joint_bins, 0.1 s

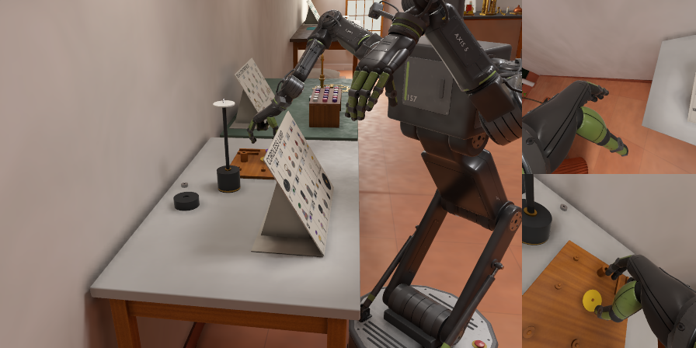R joints 40 111 -77 124 35 -47 99, 289 -543 102, 0 0 -100, 66 -75 0, 61, tips 15 9 124, 24 86 125, 6 85 125, -10 40 66, -22 39 60. L joints 87 30 -36 89 51 -114 33, 549 214 436, 0 0 -100, -100 0 0, 96, tips 15 12 123, 21 -106 124, 4 -106 125, -13 -107 122, -28 -104 102. Torso joints 423. Base. Camera 1267 873 708, -51 -76 -40, -82 57 -3

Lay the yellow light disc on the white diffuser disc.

127 122 122 125 119 125 139 176 128 128 128 128 128 128 128 128 128 128 128 128 128 128 128 128 128 128 128 128 128 128 255 128 128 128 128 128 128 128 128 128 128 128 128 128 128 128 128 128 128 128
